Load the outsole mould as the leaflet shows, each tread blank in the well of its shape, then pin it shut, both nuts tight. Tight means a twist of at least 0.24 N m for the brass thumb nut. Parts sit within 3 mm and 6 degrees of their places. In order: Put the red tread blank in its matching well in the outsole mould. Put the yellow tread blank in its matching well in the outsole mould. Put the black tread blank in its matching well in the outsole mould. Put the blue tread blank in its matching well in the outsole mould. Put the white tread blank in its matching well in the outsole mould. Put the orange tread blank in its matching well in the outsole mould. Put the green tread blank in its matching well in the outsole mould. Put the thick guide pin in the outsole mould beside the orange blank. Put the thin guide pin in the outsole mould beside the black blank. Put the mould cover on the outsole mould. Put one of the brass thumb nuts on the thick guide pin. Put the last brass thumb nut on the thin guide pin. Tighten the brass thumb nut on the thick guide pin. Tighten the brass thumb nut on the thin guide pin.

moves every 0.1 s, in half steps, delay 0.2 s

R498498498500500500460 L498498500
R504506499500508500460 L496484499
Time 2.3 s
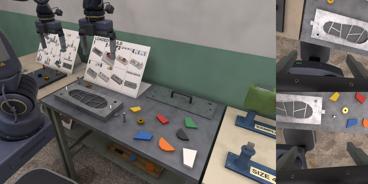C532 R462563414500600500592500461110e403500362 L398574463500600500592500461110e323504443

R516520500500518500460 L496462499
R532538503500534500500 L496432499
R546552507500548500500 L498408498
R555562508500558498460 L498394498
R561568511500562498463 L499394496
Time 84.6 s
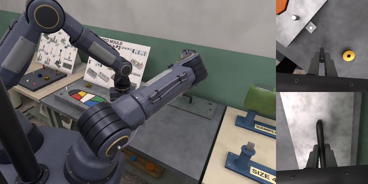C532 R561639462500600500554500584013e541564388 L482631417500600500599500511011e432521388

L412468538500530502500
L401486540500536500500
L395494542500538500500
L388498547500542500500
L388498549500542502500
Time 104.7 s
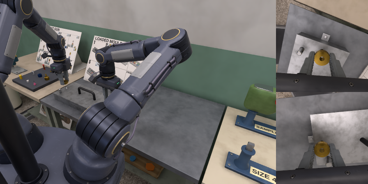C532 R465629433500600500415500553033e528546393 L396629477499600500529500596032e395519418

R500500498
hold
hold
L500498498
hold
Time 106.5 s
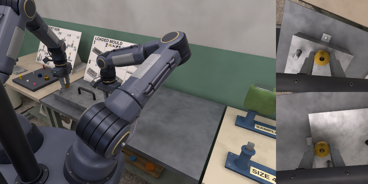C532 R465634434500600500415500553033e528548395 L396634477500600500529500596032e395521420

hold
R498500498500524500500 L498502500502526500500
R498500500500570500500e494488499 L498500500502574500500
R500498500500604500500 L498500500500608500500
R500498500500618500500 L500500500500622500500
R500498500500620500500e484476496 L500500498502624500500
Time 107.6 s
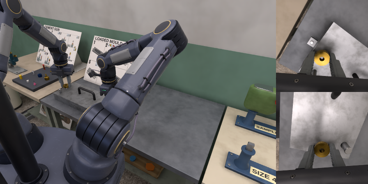C532 R465634434500600500535500594033e522540393 L397634478500600500599500486032e381521423

R500500500500620500500e476476499 L500498498500624500500
R500500500500618500500 L502498498500622500500
R500500500500616500500 L503498496500620500500
R500500500500618500500e474478496 L503498496500622500500
R500500500500620500500 L501498496500624500500e473512506
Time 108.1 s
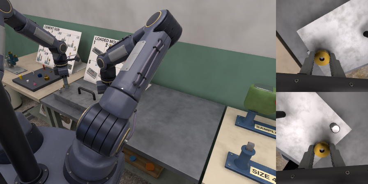C532 R466634434500600500599500517033e517533392 L397634478500600500533500406032e372523425

R500500500500620500500 L501500496500624500500
R500500500500618500500 L501500496500622500500
R500500500500620500500e468478495 L500500498500624500500
R500498500500618498500 L500498498500622500500
R500498500500620498500 L500498498500624500500
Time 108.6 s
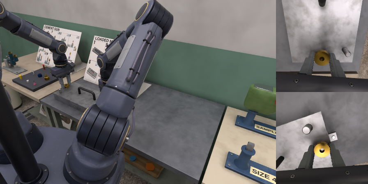C532 R466634434500600499563500422033e509526391 L397634477500600500431500427032e364526426

R500498500500616500500e468482497 L500498498500622500500
R500498500500618500500 L500500498500624500500
R500498500500606500500 L500500498500606500500
R500498500500580498500 L500498498500572500500
R500498500500562498500e464486497 L500500498500550500500
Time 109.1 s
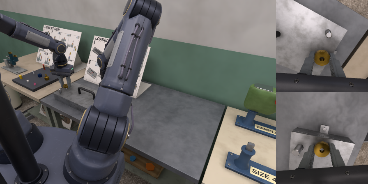C532 R466634434499600500464500407033e501521389 L397634477500600500404500527032e356530427

R500498500500556500500e454484495 L501500496500542500500e464534511
R500498500502556500500e444482494 L501500496500538500514e435566519
R498500498500566500500e423480491 L500500498500526500511e433576519
R500500498500572500514e400482490 L500500498500514500500e454560514
R500500500502554498510e414488492 L500500498500506500500
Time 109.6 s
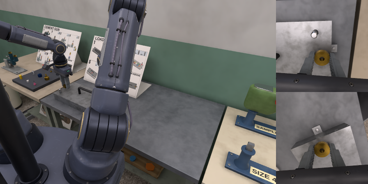C532 R466634434500600500420500440033e490516388 L397634477500600500424500565032e347538429

R500498500502526498500
hold
L502498498
hold
hold
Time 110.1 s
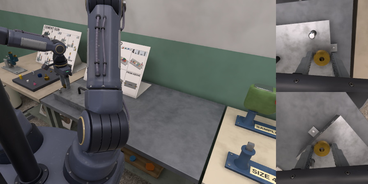C532 R465634434500600501405500469043e475514386 L396634477500600500427500568043e341545431

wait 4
R503500496
hold
hold
hold
R500500498500452500500e486500502 L500498498500452500500
R500500498500404500500 L500498498500404500500
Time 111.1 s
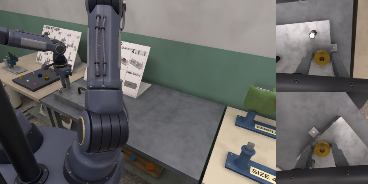C532 R466634434500600501405500469043e475514386 L397634477500600500427500568043e341545431

R500498498500380500500 L500498498500380500500
R503498496500378500500 L502496498500376500500e517480496
R502498498500378500500 L502496498500376500500
R500498498500378500500 L500498498500376500500
R500498500500380500500 L500498498500378500500
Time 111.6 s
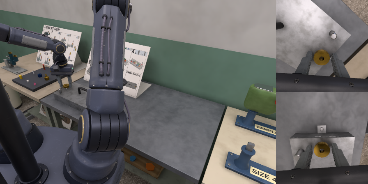C532 R466634434500600500462500407043e479514387 L397634477500600500401500488043e344541430

R502498498500376500500 L502496498500376500500
R502498498500378500500 L503496496500378500500e523482495
R500500498500380500500 L502498498500380502500
R501500496498378500500 L501500496500376502500
R500498498500376500500 L500496498500374500500
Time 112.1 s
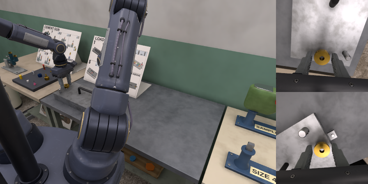C532 R466634434500600500564500423043e491516388 L397634477501600500464500407043e350534428

R500498498500378500500 L500496498500376500500
R498500498500378500500 L500498498500378500500e525486497
R500500498500378500500 L502498498500376500500
R502500498500380500500 L500498498500378500500
R501498496500380500500 L500498498500380500500
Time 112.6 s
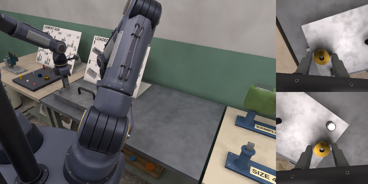C532 R466634434500600500598500522043e500521389 L397634477500600500568500426043e357529427

R500498498500376500500 L500500498500376500500
R500500498500376500500e537528509 L500498498500376500500
R500500498500378500500 L500498498500378500500e527490498
R500500498500378500500 L500498498500376500500
R498498498500376500500 L500500498500376500500
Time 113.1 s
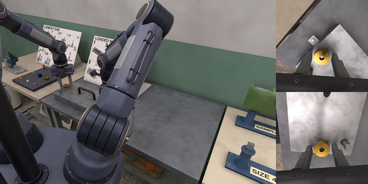C532 R466634434500600500528500596043e509526391 L397634477500600500597500524043e365525425

R500498498500376500500 L500500498500376500500
R500500498502380500500 L500500498500378500500
R500500498502378500500e529534506 L500498498500376500500
R498498498500378500500 L500498498500380500500
R498498500500392500500 L500498498500394500500
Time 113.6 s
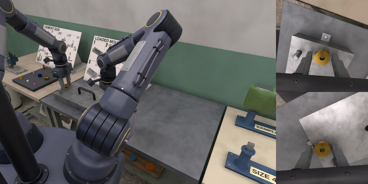C532 R466634434500600500428500569043e517533392 L397634477500600500522500598043e374522424

R500500500500410500460 L500498498500408500460e527496498
R500500498500442500460 L498498498500442500460
R500498498500470500460 L498498498500470500460
R500498498500490500461
L500498498500498500465
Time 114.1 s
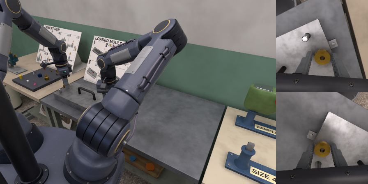C532 R466634434500600500400500500034e522539393 L397634477501600500449501586042e381521423

hold
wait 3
R501500496500546500500 L500498498500546500500
R501500496500592500500 L500498498500594500500
R501500496500618500500e480478497 L500500498500618500500
R501500496500620500500 L500500498500620500500
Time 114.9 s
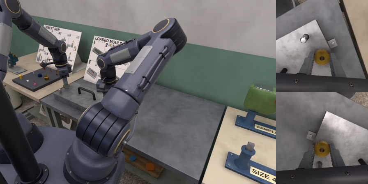C532 R466634434500600500401500517033e522538393 L397634477500600500464501593033e380521423

R501500496500618500500 L500500498500618500500
R501500496500616500500 L502498498502618500500
R501500496500618500500 L502498498500618500500e462514509
R500500498500616500500 L502498498500616500500
R500500498500618500500 L500498498500618498500
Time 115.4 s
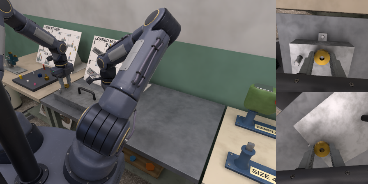C532 R465634434500600500465500593033e516531392 L397634477500600500564500577033e372523424

R500500498500616500500e474482498 L502498498500616500500
R500500498500618500500 L502498498500618500500
R500500498500618500500 L502498498500620498500
R502500498500616500500 L502498498500618500500
R502500498500614500500 L502498498500616500500
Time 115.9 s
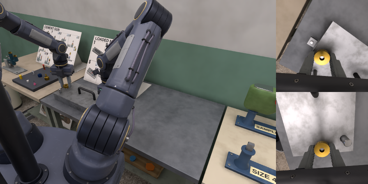C532 R466634434500600500564500577033e508525391 L397634477500600500598500483033e363526426

R502500498500618500500 L502498498500618500500e466522509
R502500498500618500500 L500498498500620500500
R502500498500616500500 L500498498500616500500
R502500498500618500500e468488497 L500500498500618500500
R502502498500618500500 L500498498500620500500
